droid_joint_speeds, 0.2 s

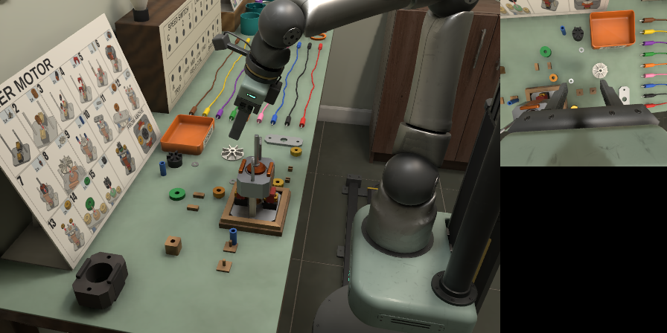R joints -70 -21 -36 115 -30 69 41, 397 84 125, 35 -9 -93, -1 -100 9, 63. Torso joints 250. Camera 210 873 597, 17 -80 -58, -98 -20 0

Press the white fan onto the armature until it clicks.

[-0.34, 0.41, -1.25, -0.22, 0.77, 0.05, -1.40, 0.43, -0.006]
